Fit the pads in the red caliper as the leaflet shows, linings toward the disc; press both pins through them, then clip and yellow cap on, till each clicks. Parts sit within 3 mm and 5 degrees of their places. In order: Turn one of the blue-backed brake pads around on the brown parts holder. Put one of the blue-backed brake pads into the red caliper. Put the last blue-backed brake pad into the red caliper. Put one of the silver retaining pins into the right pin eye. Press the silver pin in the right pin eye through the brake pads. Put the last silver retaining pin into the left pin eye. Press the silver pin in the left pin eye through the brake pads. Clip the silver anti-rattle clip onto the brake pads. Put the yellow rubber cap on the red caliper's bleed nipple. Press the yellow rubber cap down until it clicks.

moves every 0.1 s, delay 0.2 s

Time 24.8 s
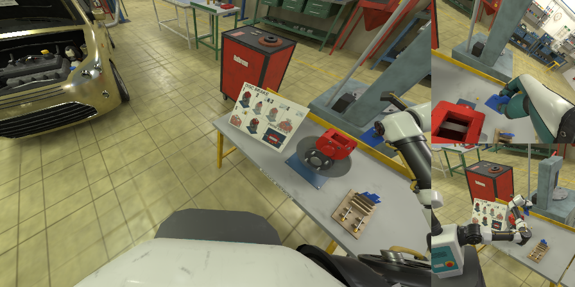C554 R665610340505599515588489546000t515537625i523553625m505552623r490543556l478542551e622581242

R519550469499503500500
R506556470499500503500
R498556469499498505500
R493556467500496507500
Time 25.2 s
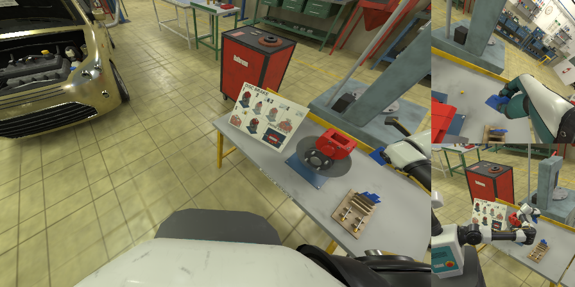C554 R675631327506599512591490541000t515537625i523552624m505551623r490543556l478542551e625572233

R490555464500495507500
R490551461500493507500
R492547458501491506500
R500539456501489503500
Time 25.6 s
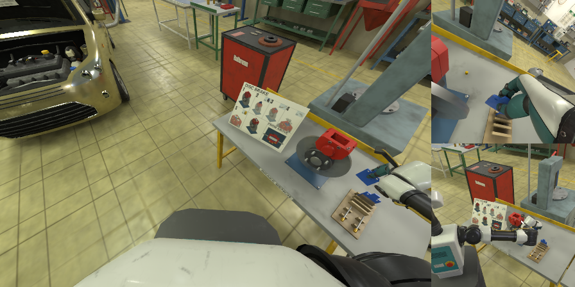C554 R671654313495599512588498548000t515537625i523552624m505551623r490543556l478542551e625572226

R507530457501487499500
R514518466500488495500t500517494m500490494
R516510477500490494500
R511503489500494496500
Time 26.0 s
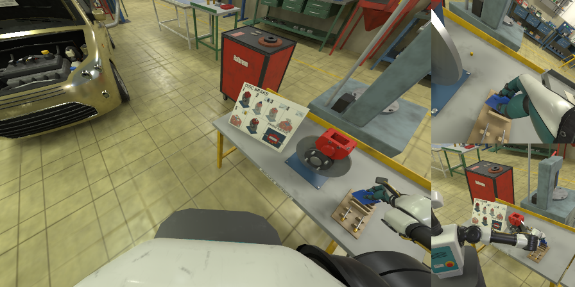C553 R675669296494599512578497563000t515537625i523552624m507551623r490543556l478542551e622576219

R504500495500498498500
R499498499
hold
hold
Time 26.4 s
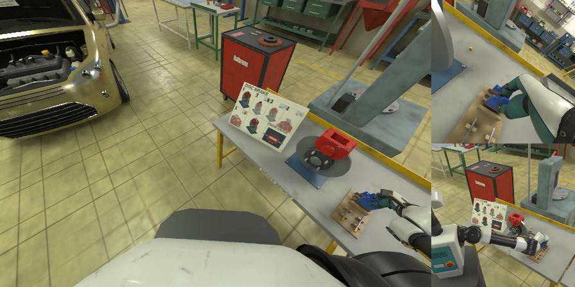C553 R678671294496599512575495565000t515537625i523552624m508551623r490543556l478542551e621579218

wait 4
Rt501517494i499494498
hold
R499497500499500501500
R500498500497500502500
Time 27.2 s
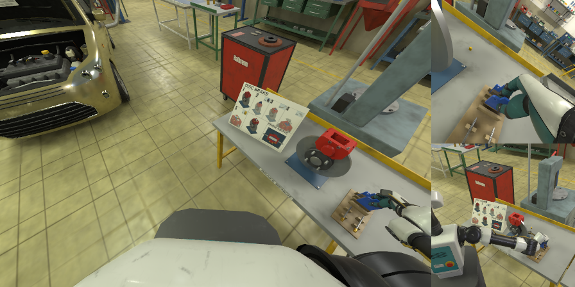C553 R678671294496599512576495565000t515536625i523552624m508551622r490543556l478542551e621580218

R500499501495501503500
R499500501495501504500
R497502501496500503500
R497504500
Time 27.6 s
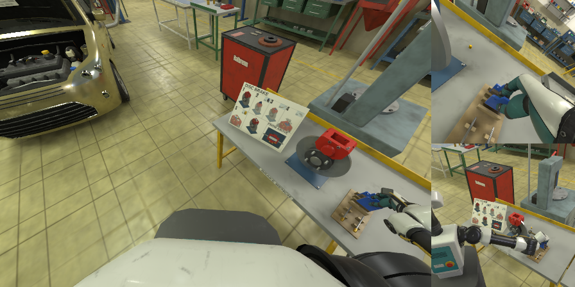C553 R679671294493599507576501565000t515536625i523552624m508551622r490543556l478542551e621581220

R496505499
R496504498
R496502498
R497501499
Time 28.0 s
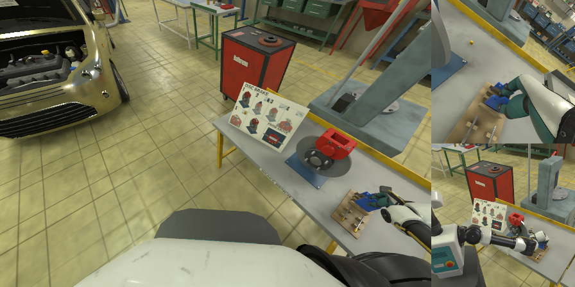C553 R678675294491599505576504565000t515536625i523552624m508551622r490543556l478542551e619584221

R498499500
hold
hold
hold
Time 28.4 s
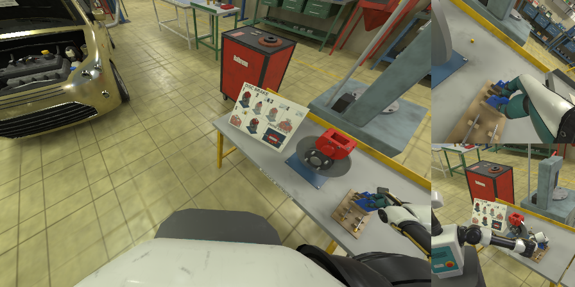C553 R678676294491599505576504565000t515536625i523552624m508551622r490543556l478542551e619586221

hold
hold
R497496499
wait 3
R498500501
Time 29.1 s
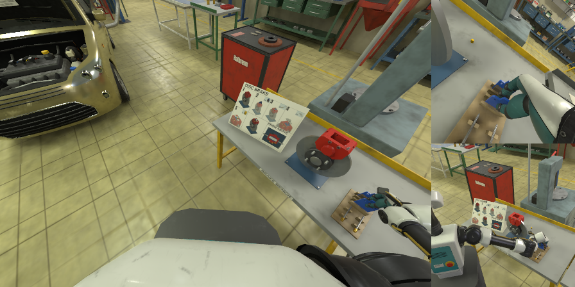C553 R678675294491599505576504565000t515536625i523552624m508551623r490543556l478542551e619585221

R498503501
R498505500
R498504500t502518494
R498502500
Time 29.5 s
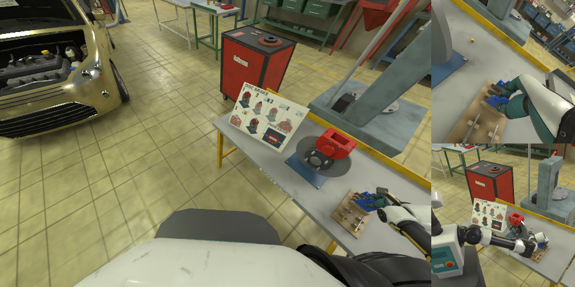C553 R678677294491599505576504565000t515536625i523552624m508551622r490543556l478542551e618588221

R498500500
R498499500500500500500
hold
hold
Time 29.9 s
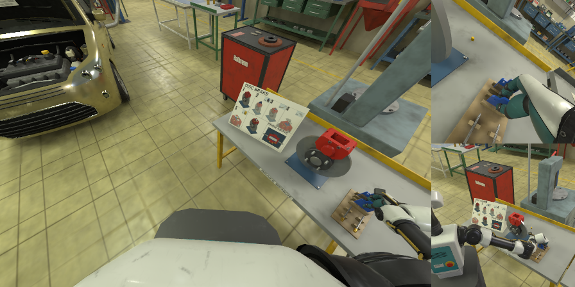C553 R678679294491599505576504565000t515536625i523552624m508551622r490543556l478542551e617590222

hold
Rt501509497i499497499m498495497
Rt500501500i500499500m500499500
Rt500498500i500502500m501502500
Rt500496500i500504500m501504500
Rt500492499i501511500m501510500r500499502l500499501
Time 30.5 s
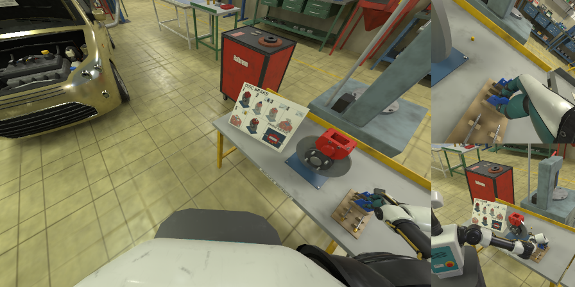C553 R678679294491599505576504565002t515535625i524552625m508551623r490543556l478542551e617590222

Rt500494499m500511501r500500504l501497503
Rt500497499i500507501m498508502r500499505l500499504
Rr500499503l500499503
Rt500501500r500497504l501499505
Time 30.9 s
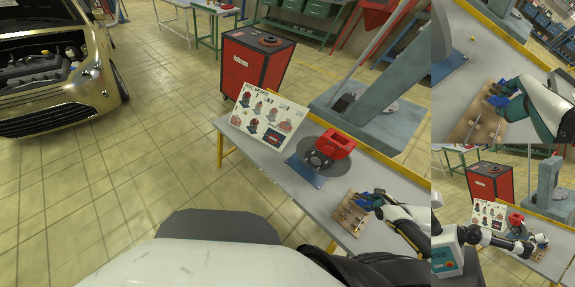C553 R678679294491599505576504565019t515528624i524563625m509562623r490543559l478540553e617590222

Rm499501501
R497498499499501499500m499501501r500499503l501500504
R496497499498502496500r500500502
R495497499497502494500
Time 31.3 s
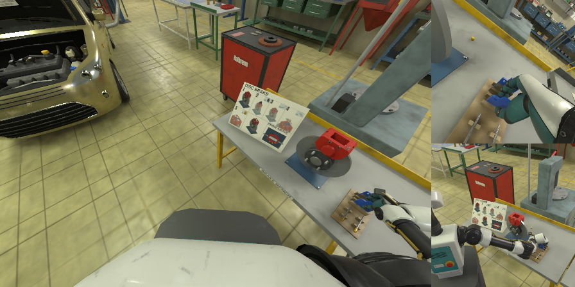C553 R678679294491599505576504565021t515529624i524564625m507564625r490540564l479539558e617590222

R495497498496502493500r500500501
R496497499497502495500
R497497500499501497500
hold
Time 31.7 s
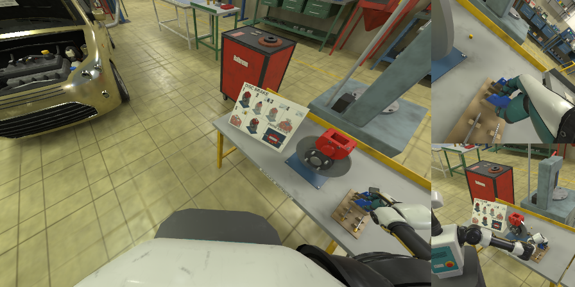C553 R677678293499600501578500563021t515529624i524564625m506565626r490540565l479539560e616591220

hold
hold
hold
R498497500
R498492500e499497501
